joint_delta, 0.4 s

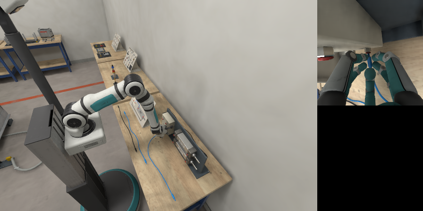R joints 11 61 107 109 31 40, 610 19 85, 43 41 -81, -79 -27 -55, 21, tips 0 -21 147, 19 -6 146, 8 10 146, 12 -17 93, -16 -5 144. Torso joints 920. Base. Camera 223 -696 1090, 33 68 -65, 90 -43 1

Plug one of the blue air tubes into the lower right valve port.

R500500501502501498505t500499500i502500500m503505500r500500500l497499502
